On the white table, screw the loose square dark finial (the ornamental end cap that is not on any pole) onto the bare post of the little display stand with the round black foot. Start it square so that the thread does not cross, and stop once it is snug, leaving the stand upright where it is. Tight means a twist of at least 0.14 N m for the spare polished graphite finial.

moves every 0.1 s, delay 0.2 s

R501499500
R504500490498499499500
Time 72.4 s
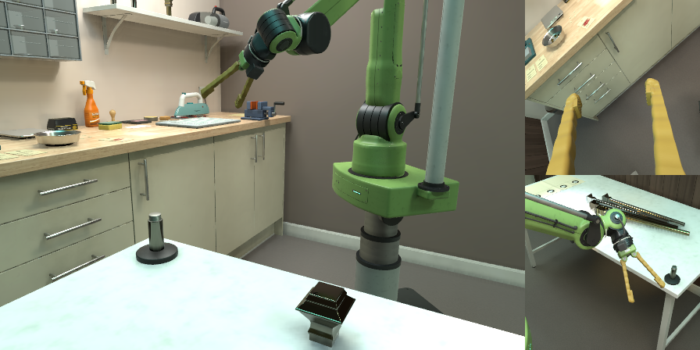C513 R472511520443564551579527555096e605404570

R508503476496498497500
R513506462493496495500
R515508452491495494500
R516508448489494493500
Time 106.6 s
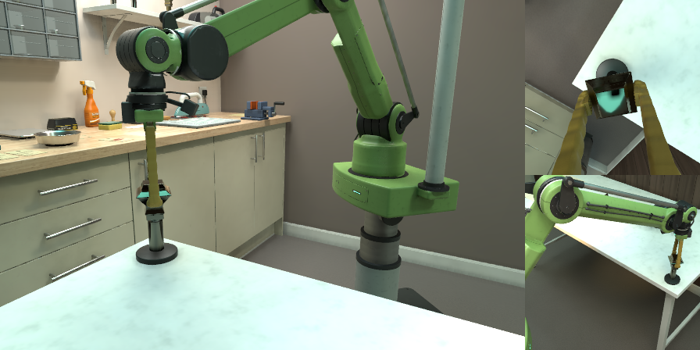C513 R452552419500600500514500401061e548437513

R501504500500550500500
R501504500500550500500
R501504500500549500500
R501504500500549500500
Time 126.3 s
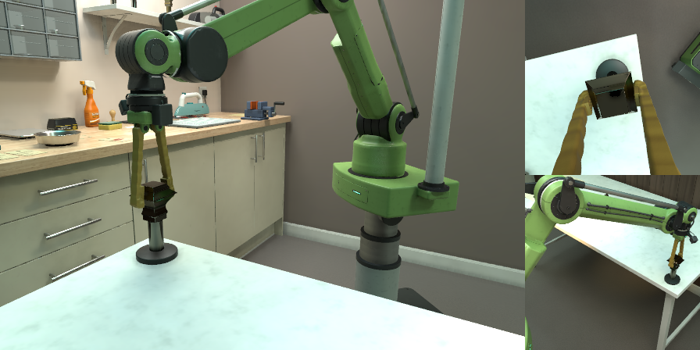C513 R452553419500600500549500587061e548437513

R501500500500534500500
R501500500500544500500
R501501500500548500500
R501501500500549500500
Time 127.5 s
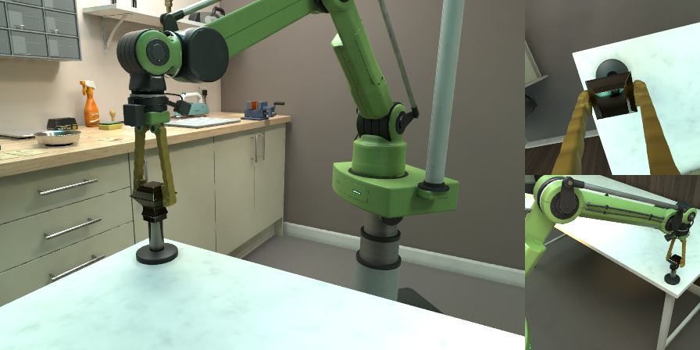C513 R452553419500600500577500436061e548437513

R501504499500550500500
R501505499500549500500
R501505499500549500500
R500505499500550500500
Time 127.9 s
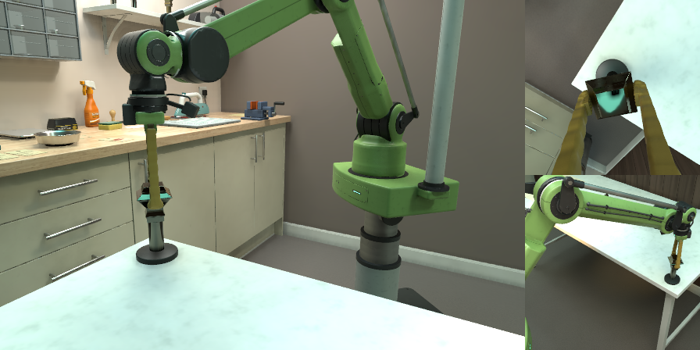C513 R452553418500600500515500401061e548437513

R500505499500550500500
R500505499500550500500
R500505499500550500500
R500505499500550500500
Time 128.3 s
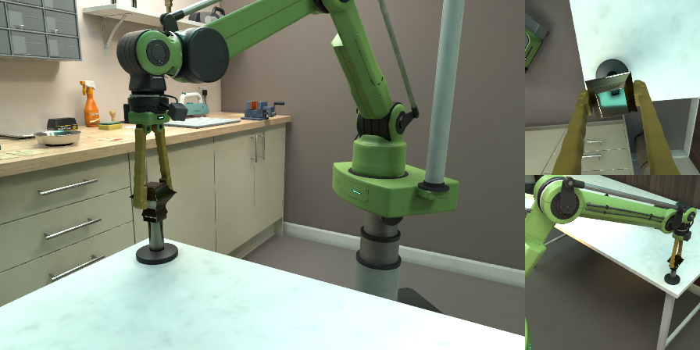C513 R452553418500600500446500416061e548437512

R500505499500550500500
R500505499500550500500
R500505500500550500500
R500505500500549500500
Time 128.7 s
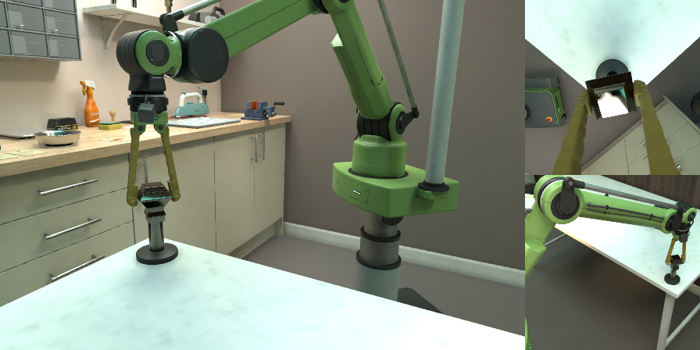C513 R452553418500600500402500481061e548437512

R500505500500546500500
R500504500500541500530
R500502500500525500500
R500500500500510500535
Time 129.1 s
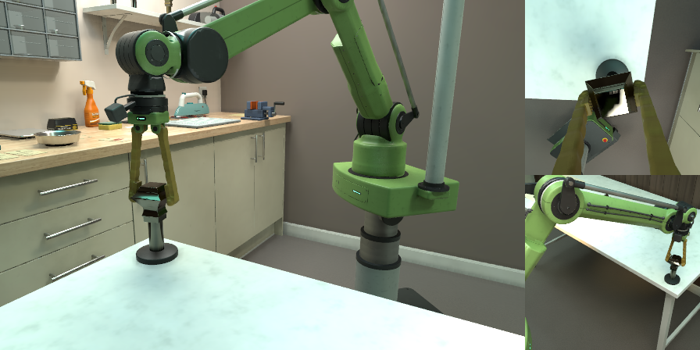C513 R452553418500600500408500539061e548437512

R501499500
hold
R501498500
hold
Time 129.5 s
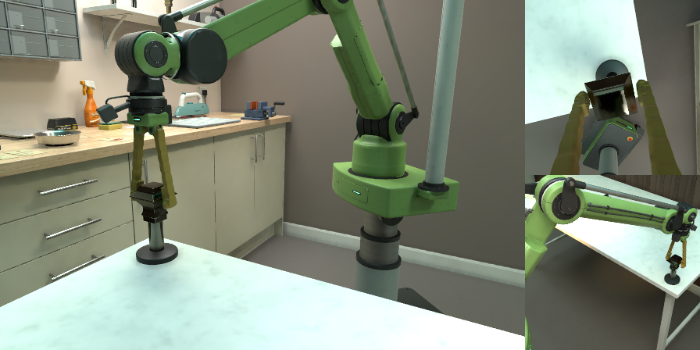C513 R452554418500600500415500553080e548437512

hold
R501499500500497500500
R501499500500485500500
R501499501500472500500
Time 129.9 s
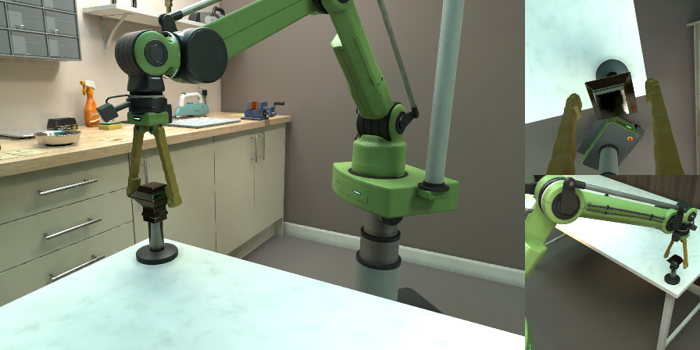C513 R452554418500600500415500553096e548437512

R502498501499461500500
R502499501499454500500
R501499500500452500500
R500499499500451501500
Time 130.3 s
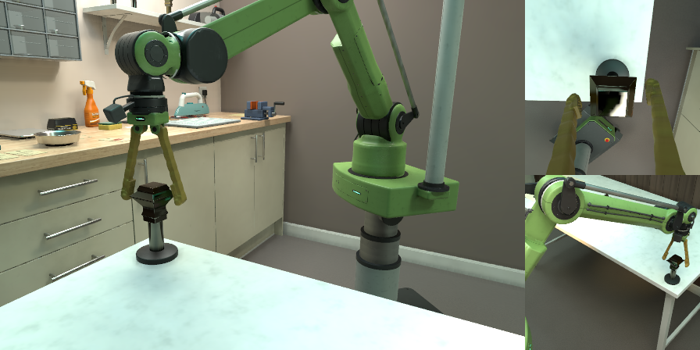C513 R452554418500600500401500511096e548437513

R501499500500451500500
R502498501500452500460
R501499500500457500460
R501499500500464500460
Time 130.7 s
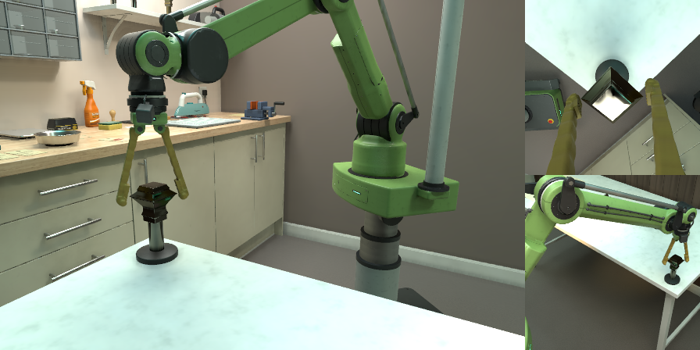C513 R452554418500600500423500436096e548437513

R500499500500478500500
hold
hold
hold
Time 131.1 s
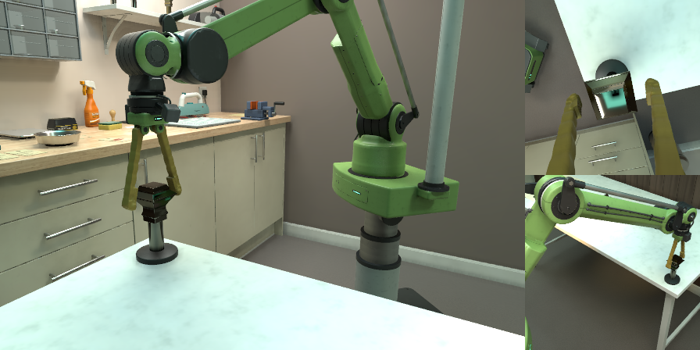C513 R452554418500600500450500414095e548437513

R502499500500500500460
R502499500500500500465
hold
hold
